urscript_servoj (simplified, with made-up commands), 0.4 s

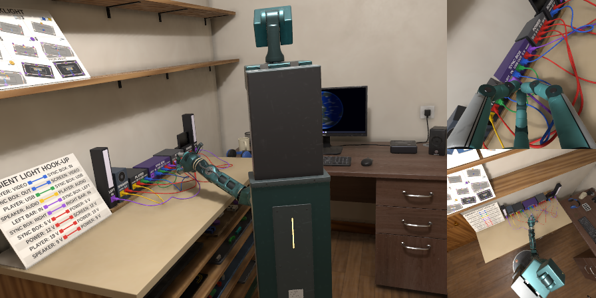R joints -49 9 102 -135 -2 -61, 485 420 938, 76 58 -28, -6 -36 -93, 2, tips 0 -12 152, 7 4 148, -7 4 148. Torso joints 575. Base. Camera -1206 154 1426, 97 3 -25, 1 -100 -9
servoj([-0.8595, 0.1499, 1.7841, -2.3527, -0.0417, -1.0643])
rq_move(252)
set_thumb([0.000, -0.012, 0.152])
set_index([0.007, 0.004, 0.148])
set_middle([-0.007, 0.004, 0.148])
set_torso([0.575])
set_base([0.000, 0.000, 0.0000])

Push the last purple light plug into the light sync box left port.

servoj([-0.7818, 0.3236, 1.6736, -2.3139, 0.3249, -1.0436])
rq_move(253)
set_index([-0.007, -0.004, 0.138])
set_middle([0.006, -0.003, 0.139])
